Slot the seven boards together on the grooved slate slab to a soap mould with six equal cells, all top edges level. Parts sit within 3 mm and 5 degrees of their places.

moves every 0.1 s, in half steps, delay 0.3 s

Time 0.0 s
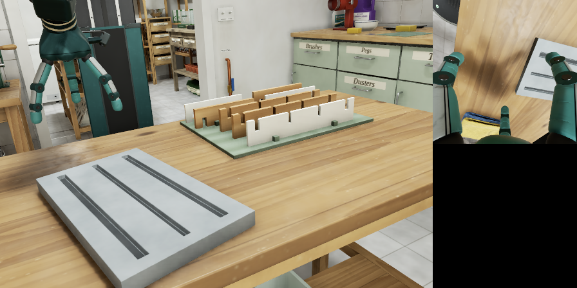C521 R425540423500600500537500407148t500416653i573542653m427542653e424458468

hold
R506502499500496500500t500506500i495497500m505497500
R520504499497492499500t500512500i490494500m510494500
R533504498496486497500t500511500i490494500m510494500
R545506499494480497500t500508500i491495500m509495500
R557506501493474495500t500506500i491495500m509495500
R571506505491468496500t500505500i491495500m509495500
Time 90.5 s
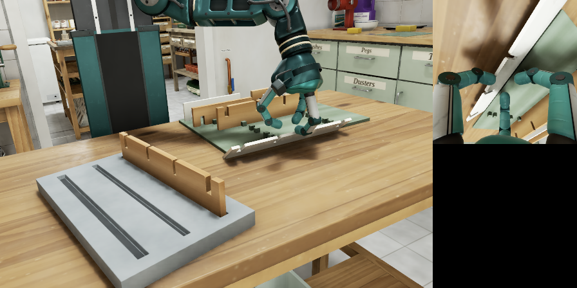C521 R533560428493599515455483587036t500474636i523513636m477513637e467489455

R496502505
hold
hold
hold
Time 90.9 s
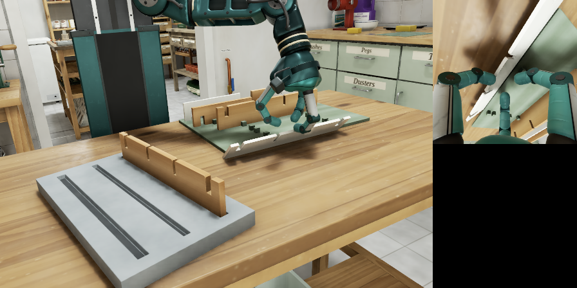C521 R532560428493599515455483587036t500474636i523513636m477513637e467489456

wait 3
R496502505
R494500506
R495498507
R493498508
R493498508
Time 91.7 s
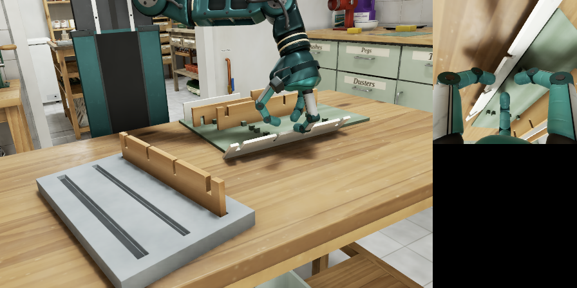C521 R532559428493599515454483587036t500474636i523513636m477513637e466490456

R495498507
R495498507t500500501
R495498507
R496500509
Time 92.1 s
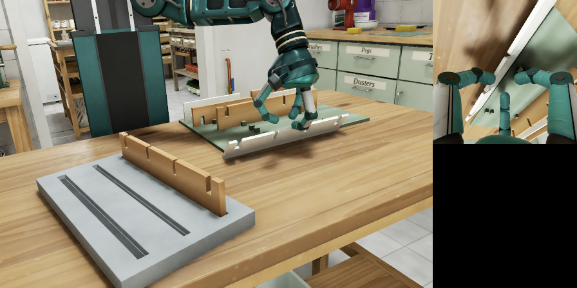C521 R531558430493599515454483587036t500474636i523513636m477513637e465490456

R496500509
R495500507
R495500507
R496500509
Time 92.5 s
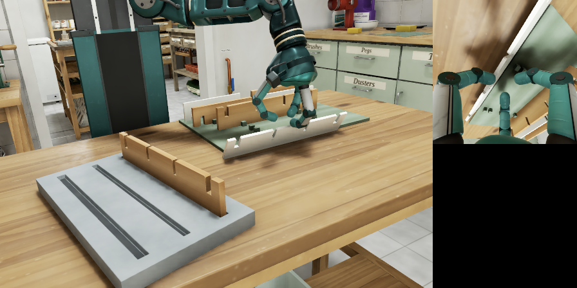C521 R531558431493599515455483587036t500474636i523513636m477513637e464490457

hold
R497502504
Rt500499502
hold
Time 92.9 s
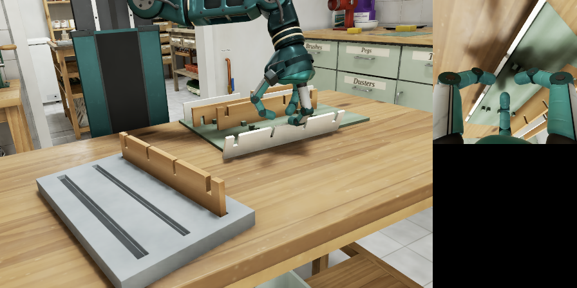C521 R530557432493599515454483587035t500474636i523513636m477513637e463491458

hold
R499504503
Rt500498502
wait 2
Rt500498502
R499502503
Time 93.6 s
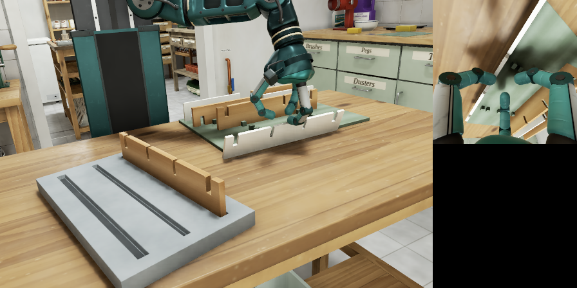C521 R530557433493599515454483587035t500475636i523513636m477513637e463491458

R497502504t500497502
R497502506
R497502506
R495502507
R496502509
R496504509t500499502
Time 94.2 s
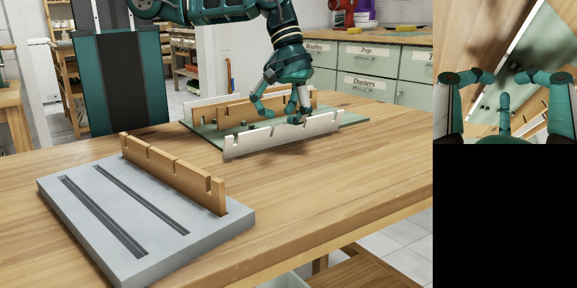C521 R530557433492599515454483587036t500473637i523513636m477513637e463491458

R496504509
hold
R497504506
hold
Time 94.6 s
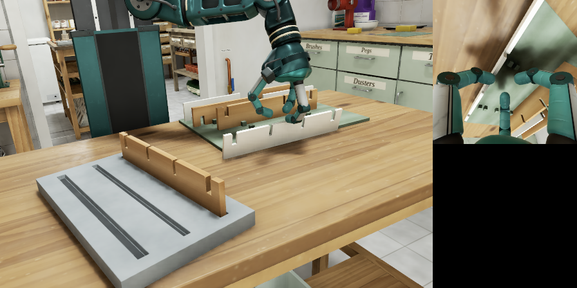C521 R529556435493599515454483587036t500474636i523513636m477513637e462491459

R498504505t500498502
hold
hold
hold
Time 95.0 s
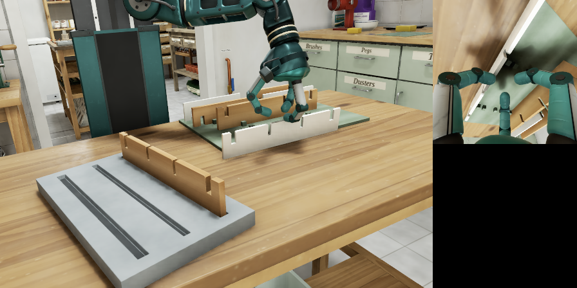C521 R528556436493599515454483587036t500474636i523513636m477513637e461491459

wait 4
Rt500497502
hold
hold
R499506503
hold
